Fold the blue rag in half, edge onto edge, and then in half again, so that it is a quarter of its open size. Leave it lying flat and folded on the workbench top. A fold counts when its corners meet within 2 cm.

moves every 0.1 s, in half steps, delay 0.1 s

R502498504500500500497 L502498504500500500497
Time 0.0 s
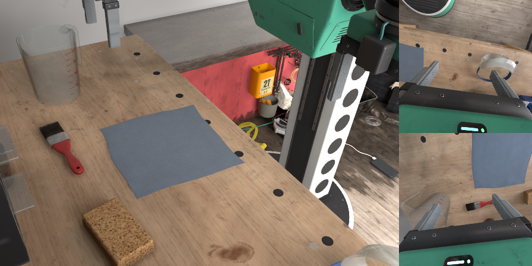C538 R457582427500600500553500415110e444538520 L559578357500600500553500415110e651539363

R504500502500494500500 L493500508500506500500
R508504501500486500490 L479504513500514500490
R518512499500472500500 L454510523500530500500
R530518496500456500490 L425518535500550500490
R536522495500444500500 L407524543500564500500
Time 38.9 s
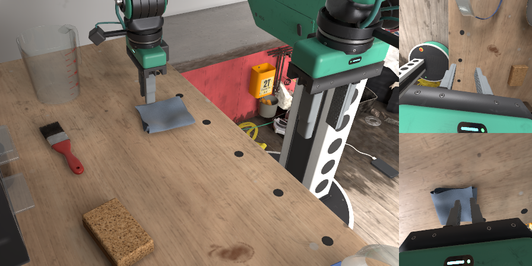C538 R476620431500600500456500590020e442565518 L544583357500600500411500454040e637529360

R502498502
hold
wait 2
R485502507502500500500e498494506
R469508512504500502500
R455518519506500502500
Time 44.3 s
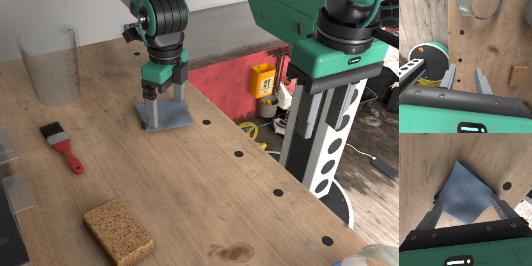C538 R486626427500600500543500590105e445567511 L544583357500600500411500454040e637528360

R502508506500506500500
R502506506500506502500
R502506504
R502506504
R502506504
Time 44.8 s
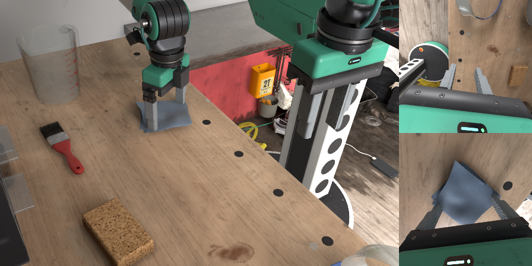C538 R487628427499600500547500588105e445569511 L544583357500600500411500454040e637528360

R502506504
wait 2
R502492502
R502476502
R500452502
R500432504e498460500
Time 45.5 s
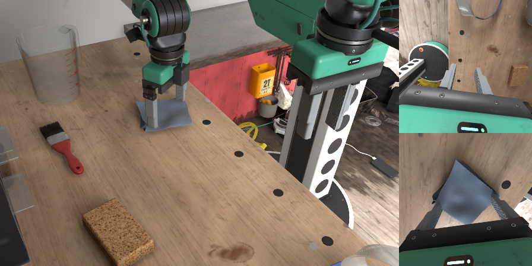C538 R487626427499600500547500588105e445568511 L544583357500600500411500454040e637528359

R500416502e500450500
R502414502
R502430502
R500452502
R500476504
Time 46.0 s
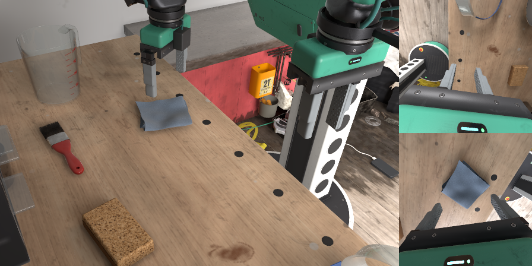C538 R487606427499600500547500588105e445557511 L544583357500600500411500454040e637529360

hold
hold
hold
hold
hold
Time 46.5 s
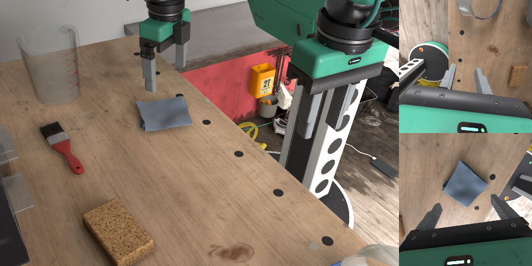C538 R487605427500600500547500588105e445556511 L544583357500600500411500454040e637529360

hold
hold
hold
hold
hold
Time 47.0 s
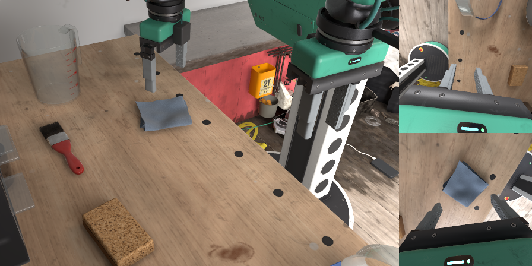C538 R487605427500600500547500588105e445556511 L544583357500600500411500454040e637529360

done
